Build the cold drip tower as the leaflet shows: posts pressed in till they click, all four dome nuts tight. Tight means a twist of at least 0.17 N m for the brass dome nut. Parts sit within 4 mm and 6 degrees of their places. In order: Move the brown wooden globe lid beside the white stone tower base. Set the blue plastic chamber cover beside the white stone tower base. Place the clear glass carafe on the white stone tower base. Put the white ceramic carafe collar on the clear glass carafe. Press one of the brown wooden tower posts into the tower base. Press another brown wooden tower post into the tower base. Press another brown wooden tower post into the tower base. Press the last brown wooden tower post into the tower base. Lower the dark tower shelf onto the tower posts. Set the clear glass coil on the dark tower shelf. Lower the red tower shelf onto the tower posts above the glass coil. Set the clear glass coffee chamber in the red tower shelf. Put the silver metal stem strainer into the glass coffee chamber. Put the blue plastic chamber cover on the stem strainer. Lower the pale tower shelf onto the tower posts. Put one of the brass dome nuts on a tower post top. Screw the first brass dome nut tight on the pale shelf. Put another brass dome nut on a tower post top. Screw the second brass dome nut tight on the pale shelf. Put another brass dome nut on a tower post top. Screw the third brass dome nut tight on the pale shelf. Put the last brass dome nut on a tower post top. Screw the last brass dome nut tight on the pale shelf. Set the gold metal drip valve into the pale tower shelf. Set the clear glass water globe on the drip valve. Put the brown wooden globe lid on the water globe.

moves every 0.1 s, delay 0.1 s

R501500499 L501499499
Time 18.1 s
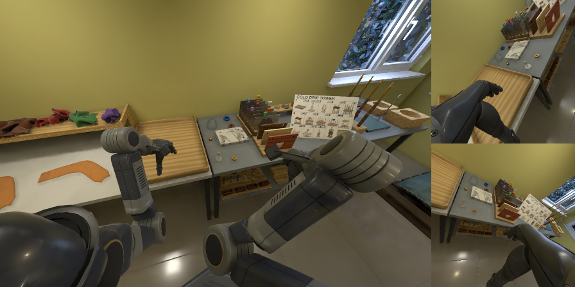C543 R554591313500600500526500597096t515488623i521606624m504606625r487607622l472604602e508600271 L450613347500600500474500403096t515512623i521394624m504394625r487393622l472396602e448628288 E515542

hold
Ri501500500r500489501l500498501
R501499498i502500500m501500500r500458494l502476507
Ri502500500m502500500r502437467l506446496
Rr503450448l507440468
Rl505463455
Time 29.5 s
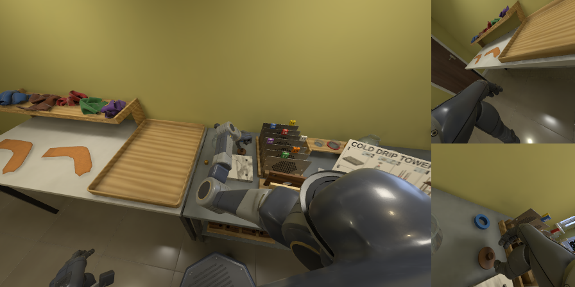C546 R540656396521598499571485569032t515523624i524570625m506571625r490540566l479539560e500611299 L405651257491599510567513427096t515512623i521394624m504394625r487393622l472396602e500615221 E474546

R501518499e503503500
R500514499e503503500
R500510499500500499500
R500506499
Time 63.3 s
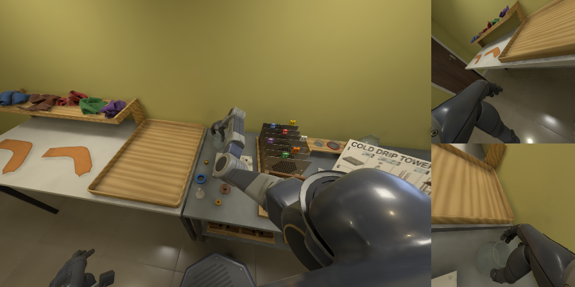C546 R504651412500600500436501577063t515508624i524585625m506585625r490540566l479539560e513602318 L405651257491599510567513427096t515512623i521394624m504394625r487393622l472396602e500615221 E474546

Rt500504500i500495500m500495500
Rt500504500i500495500m500495500
Rt500504500i500495500m500495500
Rt500504500i500495500m500495500
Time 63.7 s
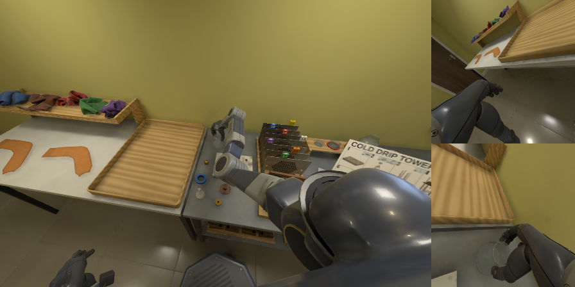C546 R504651412500600500436500577051t515513624i524578625m506579625r490540566l479539560e513602318 L405651257491599510567513427096t515512623i521394624m504394625r487393622l472396602e500615221 E474546

Rt500504500i500495500m500501500
Rt500501500i499500500m500499500
Rt500507499i499498499m500496499r500500499l500500499
Rt501514498i499494499m500493498r500500497l501500497
Rt501518497i499491499m500492498
Rt501517498r500500497l501501497
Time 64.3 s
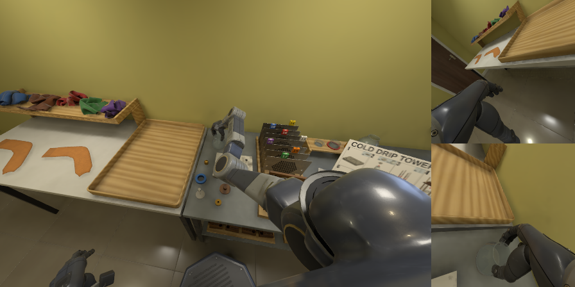C546 R504651412500600500436501577048t515515624i524577625m506578625r490540564l479539558e513602318 L405651257491599510567513427096t515512623i521394624m504394625r487393622l472396602e500615221 E474546

Rt501518498i499490499m500490499r500500497l501500497
Rm500490498r500500497l500500498
Rr500500497l500500498
hold
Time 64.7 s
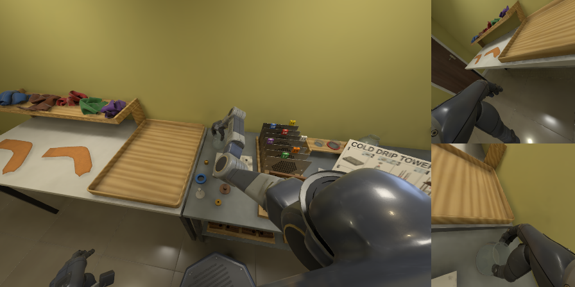C546 R504651412500600500436500577047t515515625i524576625m506577625r491540560l479539555e513602318 L405651257491599510567513427096t515512623i521394624m504394625r487393622l472396602e500615221 E474546

R500492497t500518497m500491498r500501498l500501498
R502479494e493496500
R506472485500504500500e487502491
R513475469500510500500t501518497r499501498l500501498e483515476
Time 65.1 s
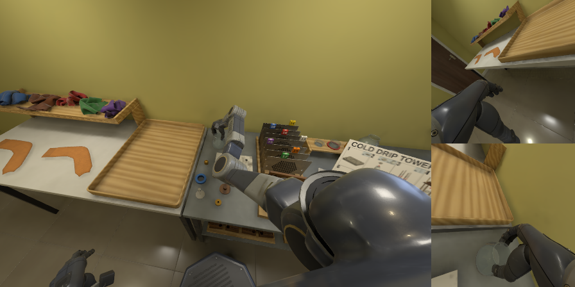C546 R505645410500600500436500577047t515515625i524576625m506577625r491541558l479540553e510602316 L405651256491599510567513427096t515512623i521394624m504394625r487393622l472396602e500615220 E474546

R519481456500515500500e483524465
R523484448500519500500e486527460
R524487445499521500500r500502499e491526458
R524488446499521500500e495523459
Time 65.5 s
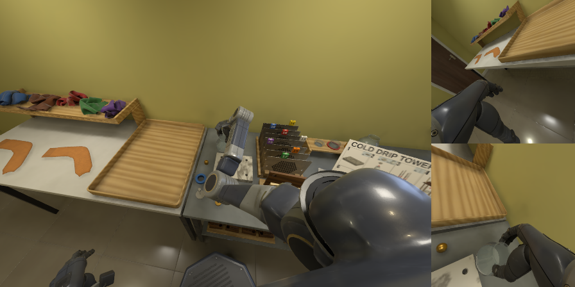C546 R514637391500600501458499591047t515515625i524576626m506577625r490541556l478541551e504614298 L405651257491599510567513427096t515512623i521394624m504394625r487393622l472396602e500615221 E474546

R523491449499519499500e499520463
R520497455498516500500e504518467
R516505466498511500500e508515472
R509513481499505500500e509512479
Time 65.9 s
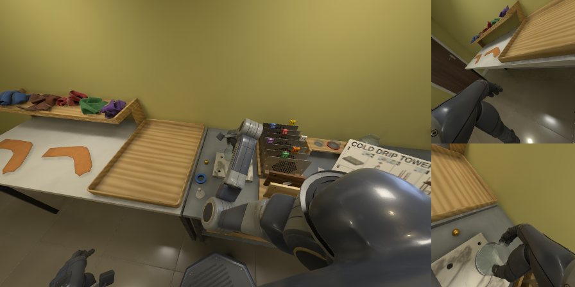C546 R523634371500600500483500599047t515515625i524576626m506577625r490543556l478541551e506623283 L405651257491599510567513427096t515512623i521394624m504394625r487393622l472396602e500615221 E474546

R503516493
R501509498
R500502499
hold
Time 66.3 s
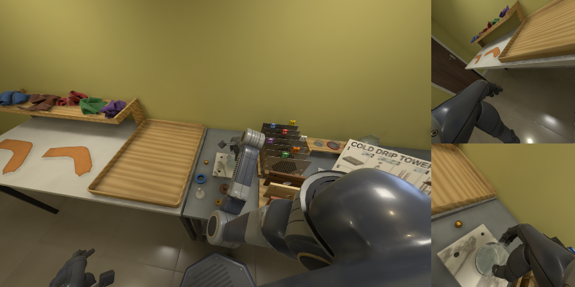C546 R524640367500600500485500599047t515515625i524576626m506577625r490543556l478541551e508625279 L405651257491599510567513427096t515512623i521394624m504394625r487393622l472396602e500615221 E474546

hold
hold
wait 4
R500504499
R500509499501500499500
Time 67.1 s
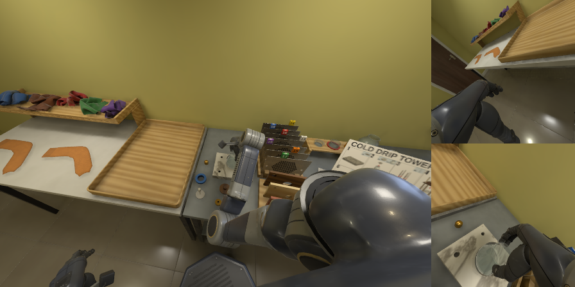C546 R524640368500600499485500599047t515515625i524576626m506577625r490543556l478541551e508625279 L405651257491599510567513427096t515512623i521394624m504394625r487393622l472396602e500615221 E474546

R500510499
R500509499
R500506499
R500504499
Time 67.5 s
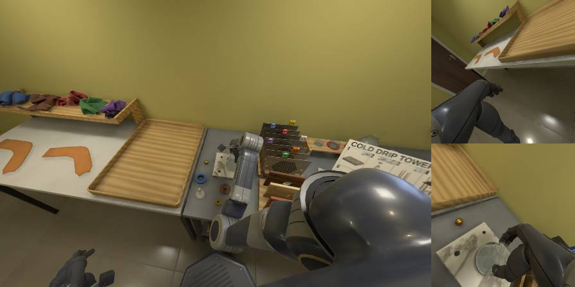C546 R524644368501600500485500599047t515515625i524576626m506577625r490543556l478541551e510627276 L405651257491599510567513427096t515512623i521394624m504394625r487393622l472396602e500615221 E474546

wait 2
R500499499
hold
Rt502514498i500493499m500493498
Rt501505500i500498500m500498500
Rt500499500i500501500m500501500
Rt500498500i499502500m500502500
Rt500497500i499503500m500503500
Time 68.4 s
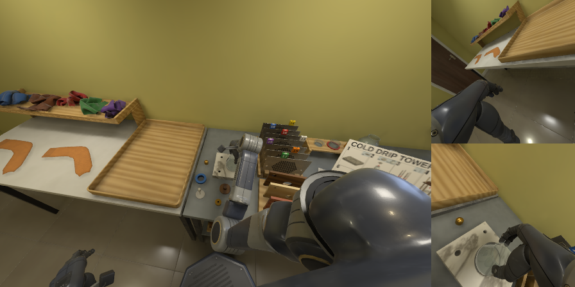C546 R524645368501600500485500599051t515512625i524578626m506579626r490543556l478541551e511627276 L405651257491599510567513427096t515512623i521394624m504394625r487393622l472396602e500615221 E474546

Rt500496500i500504500m500504500
Rt500492500i500511500m500509500r500498504l500500503
Rt500494500i500509500l500499503
Rr500498507l501498506
Rl500499503
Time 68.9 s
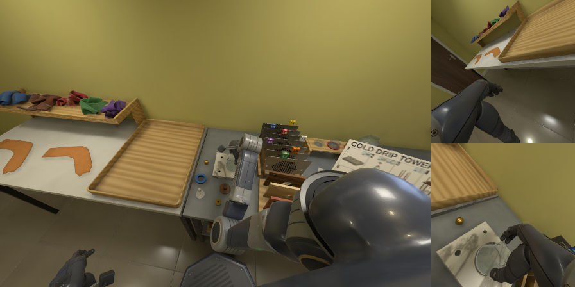C546 R524645368501600500485500599068t515505625i524588626m506588626r490541559l478540554e511627276 L405651257491599510567513427096t515512623i521394624m504394625r487393622l472396602e500615221 E474546

Rr500500504l500500503
Rr500500502l500500502
Rr500500502
Rr500500502l500500502
hold
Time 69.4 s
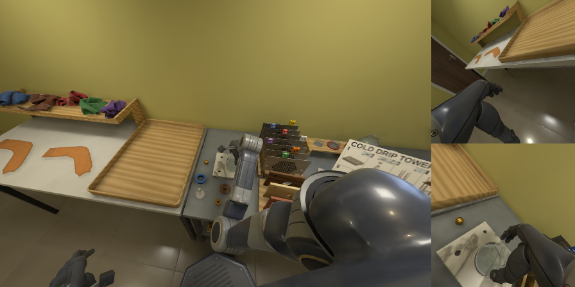C546 R524645368501600500485500599069t515505625i524588626m506589626r490540566l478540559e511627276 L405651257491599510567513427096t515512623i521394624m504394625r487393622l472396602e500615221 E474546

R500498499l501500501
R500496499
R500484499
R500470499
R500458500e480482526
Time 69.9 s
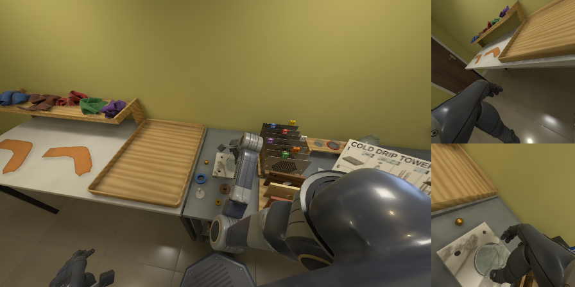C546 R524640368501600500485500599069t515505625i524588626m506589626r490540566l479540559e508625280 L405651257491599510567513427096t515512623i521394624m504394625r487393622l472396602e500615221 E474546

R500452500e478477531
R500455499
R500464499
R501479499
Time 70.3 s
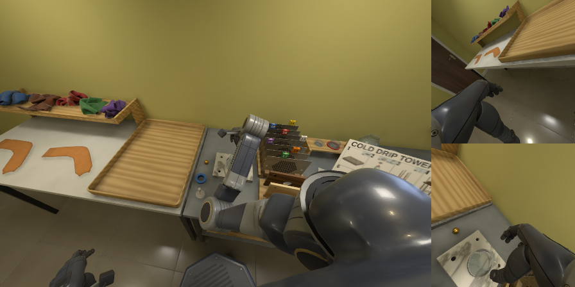C546 R524621368501600500485500599069t515505625i524588626m506589626r490540566l479540559e500616291 L405651257491599510567513427096t515512623i521394624m504394625r487393622l472396602e500615221 E474546

hold
R500499499
hold
hold
hold
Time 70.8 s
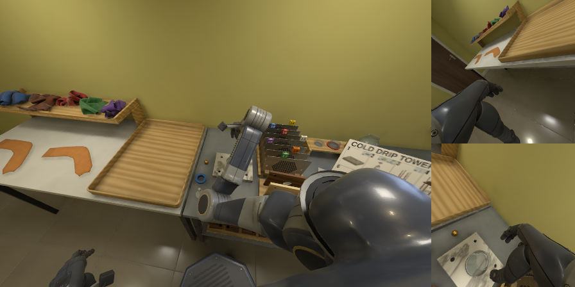C546 R524618368501600500485500599069t515505625i524588626m506589626r490540566l479540559e500615293 L405651257491599510567513427096t515512623i521394624m504394625r487393622l472396602e500615221 E474546

R500500499
hold
R500500499
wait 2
R500498499 L500498499
R500492499e499491500 L500492499e500492500
R500484499e499483499 L500484499e500483500
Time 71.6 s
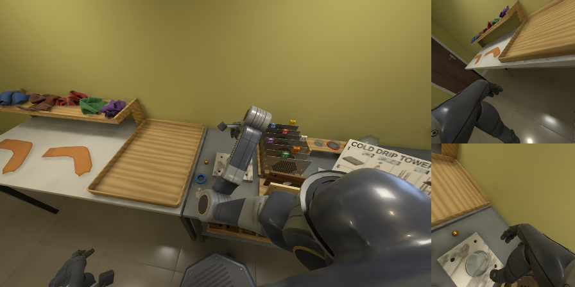C546 R524617368501600500485500599069t515505625i524588626m506589626r490540566l479540559e500615293 L405651257491599510567513427096t515512623i521394624m504394625r487393622l472396602e500615221 E474546

R500477499e500478501 L500478499e500479500
R500474498e499477504 L501475499e499480500
R500476499e499478503 L500477499e499481500
R500479499e500479501 L500479499e499481500
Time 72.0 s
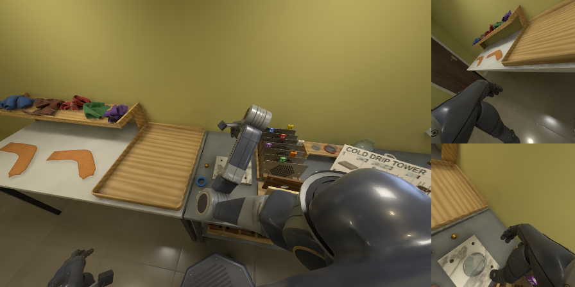C546 R524616368501600500485500599069t515505625i524588626m506589626r490540566l479540559e499614293 L405650257491599510567513427096t515512623i521394624m504394625r487393622l472396602e499615221 E474546

R500480499e500480501 L500480499e499481500
R500480499e500480501 L500480499e500481500
R501480499e501481500 L500481499e500481500
R501481499e501481499 L501482499e500480500
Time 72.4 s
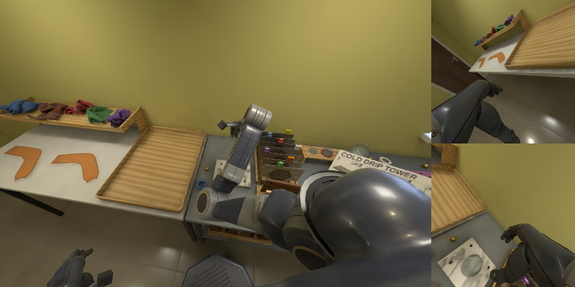C546 R524616368501600500485500599069t515505625i524588626m506589626r490540566l479540559e499614293 L405650257491599510567513427096t515512623i521394624m504394625r487393622l472396602e499615221 E474546

R500486498e501483497 L501486499e501479500
R500493499e501490496 L500493499e501486500
hold
hold
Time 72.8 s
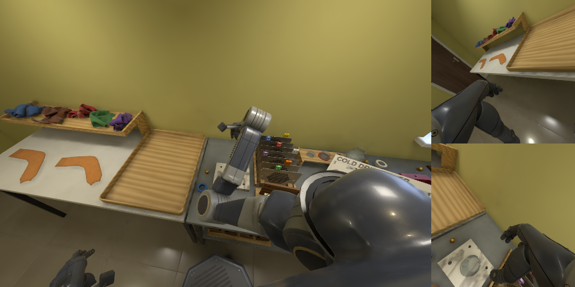C546 R524618368501600500485500599069t515505625i524588626m506589626r490540566l479540559e500615292 L405652257491599510567513427096t515512623i521394624m504394625r487393622l472396602e500615221 E474546

hold
hold
hold
B498498500
R500499498 B495493500
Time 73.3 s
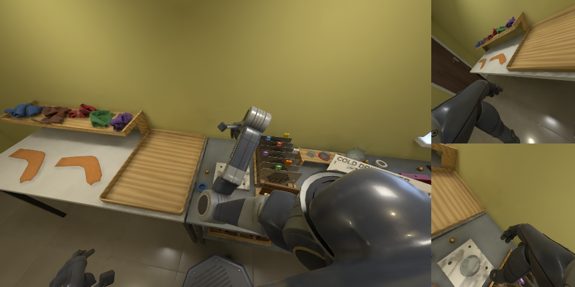C546 R524618368501600500485500599069t515505625i524588626m506589626r490540566l479540559e500615292 L405652257491599510567513427096t515512623i521394624m504394625r487393622l472396602e500615221 E474546

B491486500
B486480500
B482475500
B478470499
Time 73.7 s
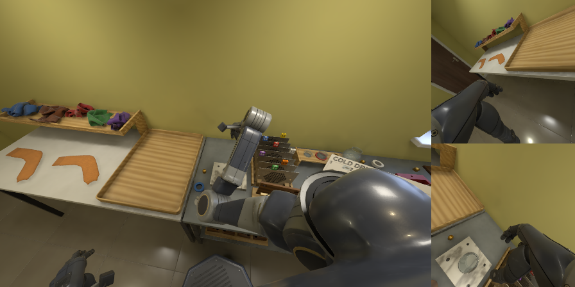C546 R525618367501600500485500599069t515505625i524588626m506589626r490540566l479540559e503615291 L406652256492599510567513427096t515512623i521394624m504394625r487393622l472396602e503615220 E474546

B475464499
B472460500
B469456500
B466452500
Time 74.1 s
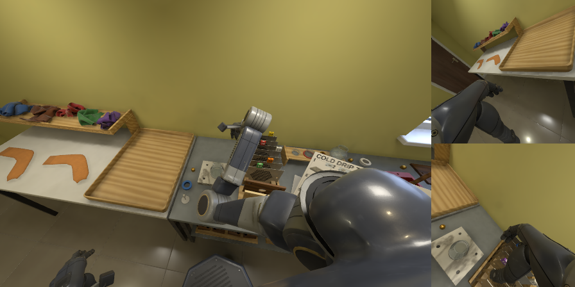C546 R524618367501600500485500599069t515505625i524588626m506589626r490540566l479540559e504615291 L405652257492599510567513427096t515512623i521394624m504394625r487393622l472396602e504615220 E474546

B464449500
B462446500
B461444499
B460444499
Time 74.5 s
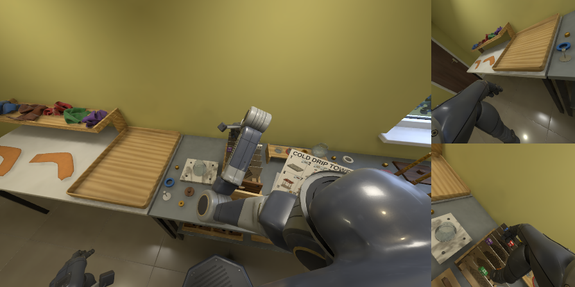C546 R524618367501600500485500599069t515505625i524588626m506589626r490540566l479540559e504615292 L405652257492599510567513427096t515512623i521394624m504394625r487393622l472396602e504615220 E474546

B460443500
B460443500
B460443499
B461445499
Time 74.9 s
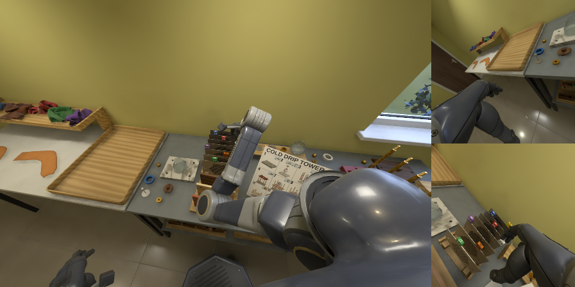C546 R524618368501600500485500599069t515505625i524588626m506589626r490540566l479540559e504615291 L405651257491599510567513427096t515512623i521394624m504394625r487393622l472396602e503615220 E474546

B463447500
B464449500
B466452500
R499499499 B469456500
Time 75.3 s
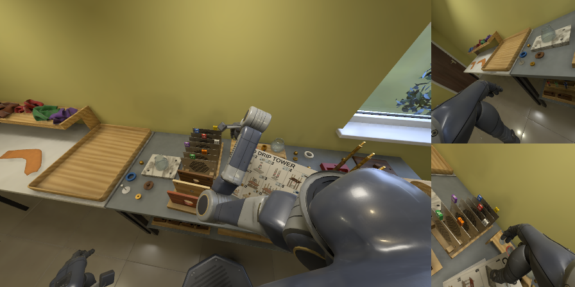C546 R524618368501600500485500599069t515505625i524588626m506589626r490540566l479540559e502615292 L405651257491599510567513427096t515512623i521394624m504394625r487393622l472396602e502615220 E474546

B472460500
B475465499
B479470499
B483475500
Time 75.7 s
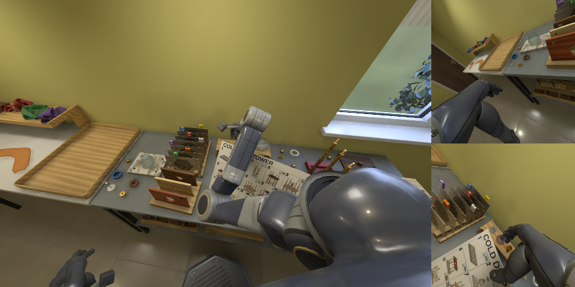C546 R524618368500600500485500599069t515505625i524588626m506589626r490540566l479540559e501615292 L404651257491599510567513427096t515512623i521394624m504394625r487393622l472396602e500615221 E474546

B487481500
B491487500
B495493500
hold
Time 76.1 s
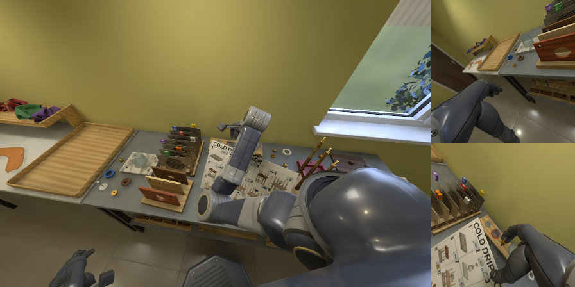C546 R523618368500600500485500599069t515505625i524588626m506589626r490540566l479540559e499615292 L404651257491599510567513427096t515512623i521394624m504394625r487393622l472396602e499615221 E474546

hold
R512493502500502500500
R528487506500504500500
R539482508500506500500
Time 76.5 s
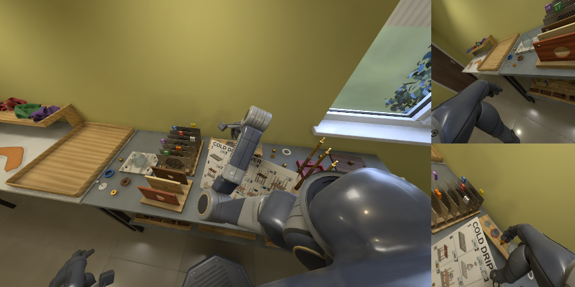C546 R528616369501600500487500599069t515505625i524588626m506589626r490540566l479540559e501613297 L405652257492599510567513427096t515512623i521394624m504394625r487393622l472396602e500615221 E474546

R545479510500507500500
R548477512500507500500
R549476512500507500500e518475539
R550476511500508500500e522473537
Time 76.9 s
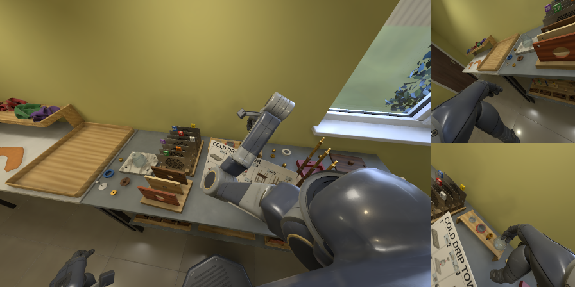C546 R547607374500600500498500600069t515505625i524588626m506589626r490540566l479540559e507603314 L405651257491599510567513427096t515512623i521394624m504394625r487393622l472396602e500615221 E474546

R549476511501508500500e526475533
R547478511501507500500e527477528
R543479510500507500500
R537482508500506500500
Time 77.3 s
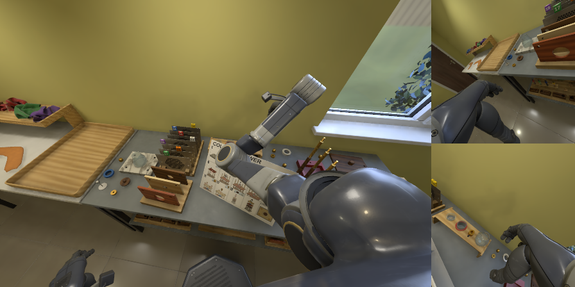C546 R569597379500600499509501600069t515505625i524588626m506589626r490540566l479540559e519592327 L405651257491599510567513427096t515512623i521394624m504394625r487393622l472396602e500615221 E474546

R529486506501504499500
R515491502501502499500
R504496499
hold
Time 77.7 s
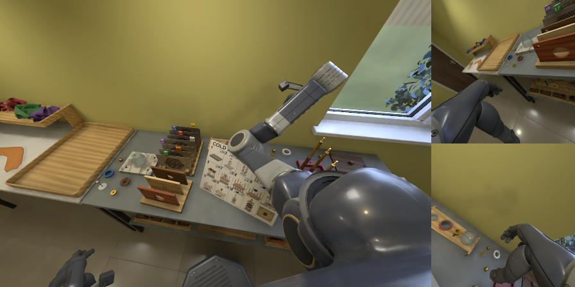C546 R579592382500600500514500599069t515505625i524588626m506589626r490540566l479540559e525588331 L405651257491599510567513427096t515512623i521394624m504394625r487393622l472396602e499615221 E474546

hold
hold
R500497500501501500500
R502493503502501499500e504502500
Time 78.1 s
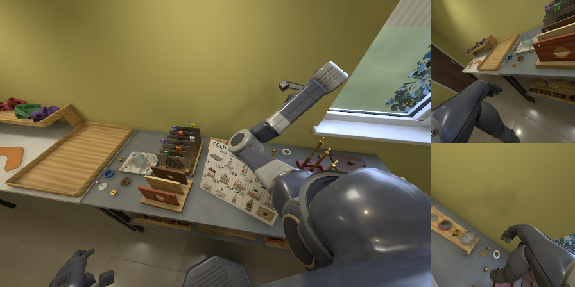C546 R579592382500600500514500599069t515505625i524588626m506589626r490540566l479540559e525588331 L405651257491599510567513427096t515512623i521394624m504394625r487393622l472396602e500615221 E474546

R504487506504501498500e512504501
R506482508505501498500e519506501
R506479510506501498500e524507501
R505479512506501498500e528509500
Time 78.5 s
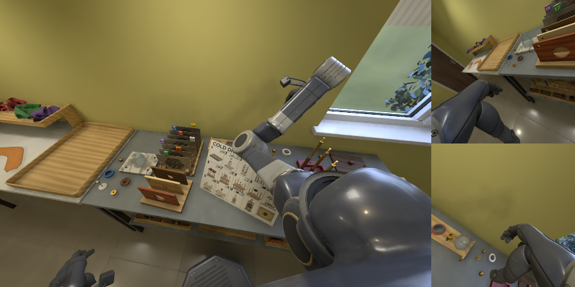C546 R582586386503600506516494599069t515505625i524588626m506589626r490540566l479540559e533590332 L405652257491599510567513427096t515512623i521394624m504394625r487393622l472396602e500615221 E474546

R503481512506501498500e532510498
R501485511e534510496
R498492510502500500500e535510494
R497500508500499501500e535510491
